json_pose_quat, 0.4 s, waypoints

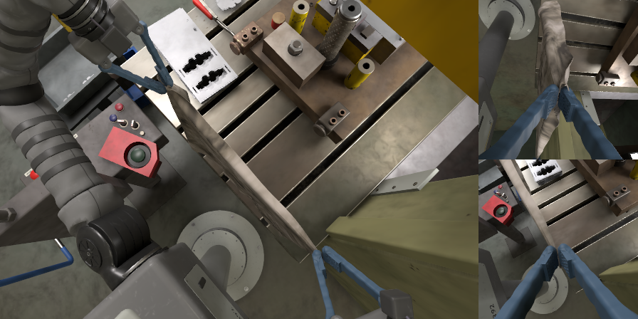R 315 -48 440, 23 59 -78, 93 -37 -1, 2. L 316 394 441, 17 -42 -89, 98 4 17, 2. Camera 259 110 947, 13 14 -98, 74 -68 0
{"right": {"position": [0.315, -0.048, 0.440], "rotation": [0.189, -0.781, -0.528, -0.274], "gripper": 0.002}, "left": {"position": [0.316, 0.394, 0.441], "rotation": [0.215, 0.688, 0.687, -0.092], "gripper": 0.002}}

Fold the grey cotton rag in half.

{"right": {"position": [0.325, -0.028, 0.437], "rotation": [0.177, -0.784, -0.532, -0.264], "gripper": 0.004}, "left": {"position": [0.325, 0.410, 0.439], "rotation": [0.193, 0.674, 0.713, 0.011], "gripper": 0.001}}
